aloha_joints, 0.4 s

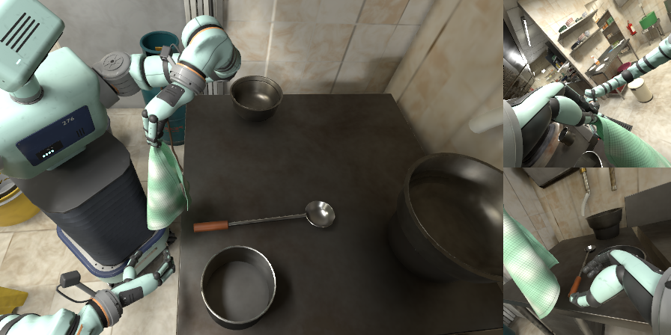R joints 75 45 -31 78 142 -82 43, 582 -53 983, -57 67 -47, 76 65 -1, 42, tips 13 12 105, 17 67 105, 3 67 105. L joints 106 62 -36 91 149 -90 19, 497 71 1183, -4 -37 -93, -25 90 -34, 0, tips 12 -34 105, 20 -41 105, 4 -37 104. Torso joints 133. Camera 845 -116 1613, -33 49 -81, 77 63 7
[1.842, 1.075, -0.620, 1.580, 2.597, -1.570, 0.336, 0.00, 0.012, -0.034, 0.105, 0.020, -0.041, 0.105, 0.004, -0.037, 0.104, 1.315, 0.793, -0.533, 1.366, 2.471, -1.431, 0.742, 0.53, 0.013, 0.012, 0.105, 0.017, 0.067, 0.105, 0.003, 0.067, 0.105, 0.133]

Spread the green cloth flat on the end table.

[1.846, 1.207, -0.631, 1.800, 2.307, -1.396, 0.529, 0.00, 0.015, -0.053, 0.098, 0.016, -0.029, 0.100, 0.004, -0.033, 0.102, 1.258, 0.835, -0.522, 1.499, 2.362, -1.284, 0.810, 0.52, 0.013, 0.011, 0.104, 0.018, 0.066, 0.106, 0.004, 0.067, 0.106, 0.133]
